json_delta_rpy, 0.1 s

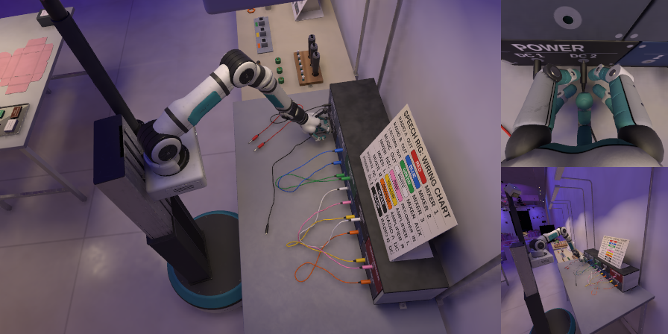R 720 175 894, 63 -11 -77, -71 -47 -52, 29, tips 0 -25 147, 23 -8 147, 13 18 146, 12 -17 93, -21 -6 146. Base. Camera 300 -763 2225, 3 54 -84, 96 -24 -13

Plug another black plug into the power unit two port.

{"arm": {"position": {"x": -3.4, "y": 1.0, "z": -2.2}, "rotation": {"roll": 0.1, "pitch": -0.6, "yaw": 0.0}}}
